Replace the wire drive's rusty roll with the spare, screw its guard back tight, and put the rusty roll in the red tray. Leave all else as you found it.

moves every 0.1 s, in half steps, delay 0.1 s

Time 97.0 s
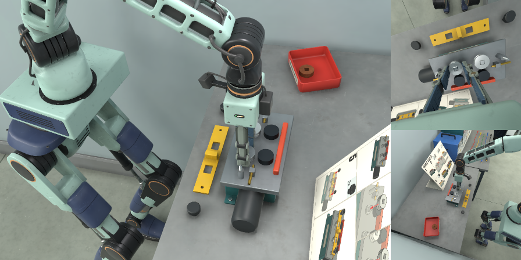C548 R508692405500600500526500597039e432582425

hold
hold
R500500500
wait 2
R500480500
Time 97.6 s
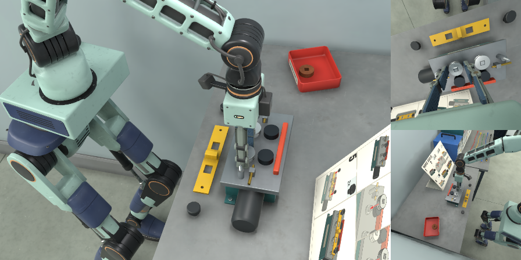C548 R507692405500600500526500597047e432582425

R497460503500502500489
R475454518
R451464537
R434498549
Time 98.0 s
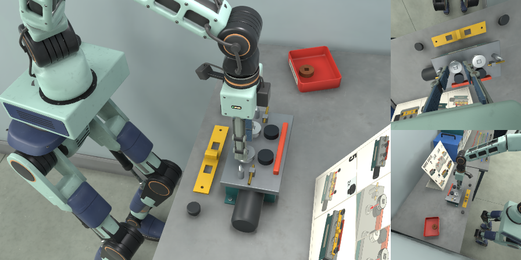C548 R504685407500600500527500596036e426577431

R428536555
R439566546
R457574532
R477564517
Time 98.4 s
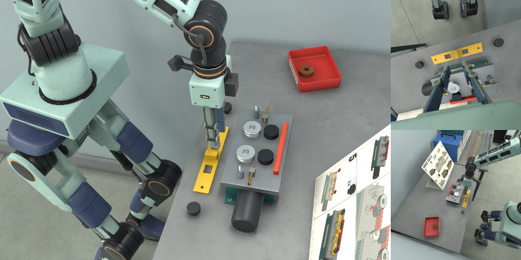C548 R490694418500600499527501596036e421573437

R492542506
R498522501
R500506500500498500500
hold
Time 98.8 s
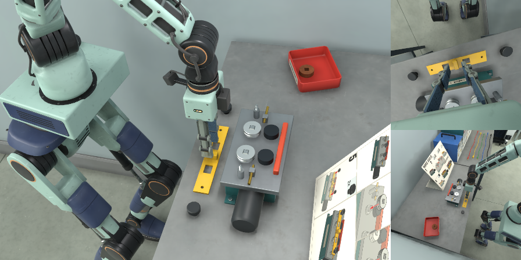C548 R488702419500600500526500596036e423574435

hold
hold
R502512499
R500522500
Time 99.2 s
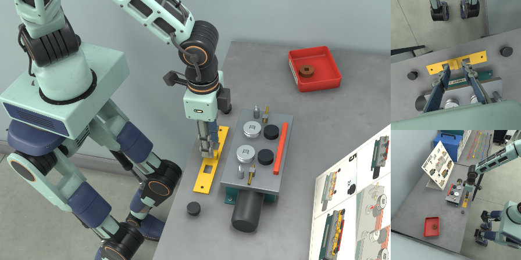C548 R488703419500600500526500597036e424575434

R500528500
R500526500
R500522500e507510482
R500516500e504508485
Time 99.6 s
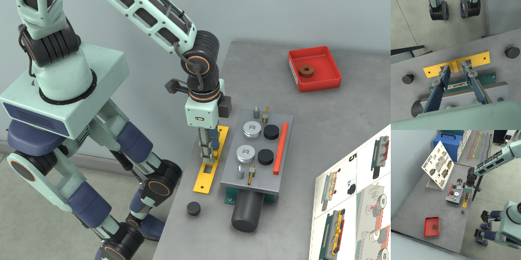C548 R488708419500600500526500597036e426577431

Re502504495
R500502500
R500500500500500500464
hold
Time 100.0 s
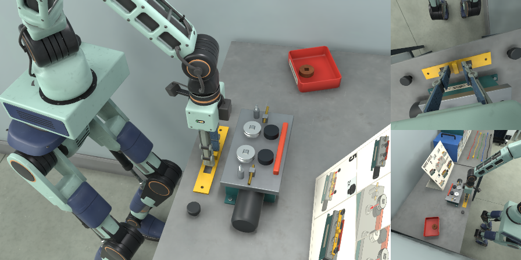C548 R488709419500600500526500597036e427578430

hold
hold
hold
hold
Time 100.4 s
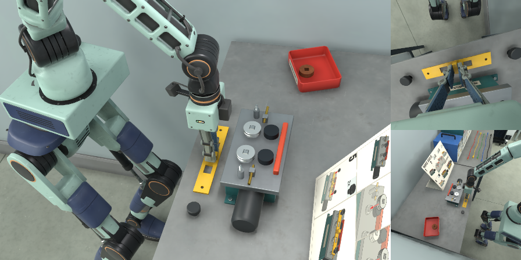C548 R488709419500600500526500597014e427578430

hold
hold
R500484500
R500464500
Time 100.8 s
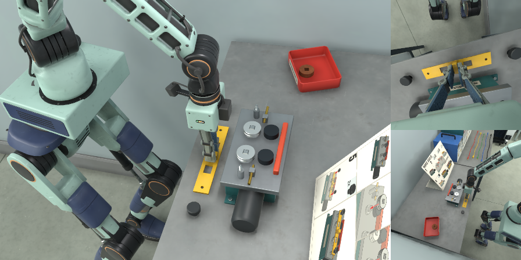C548 R488709419500600500526500597014e426577431

R505436498
R512418497
R527410492
R545414487
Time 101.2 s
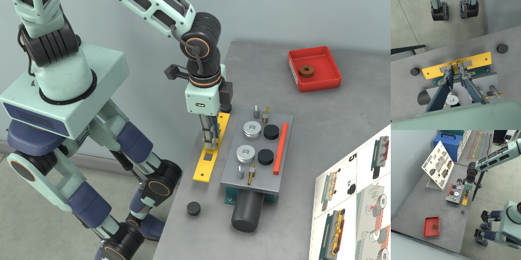C548 R491692418500600500526500597014e421573437

R563428484
R574442481
R569464483
R559480485
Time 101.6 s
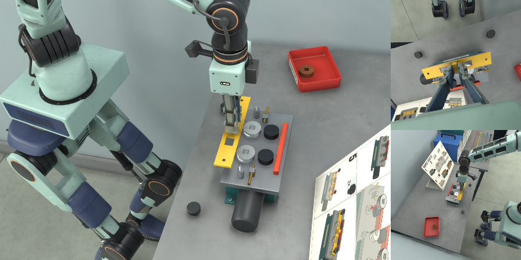C548 R506679414499600500526500597014e427576433

R533500490
R509512496
R498512501
hold
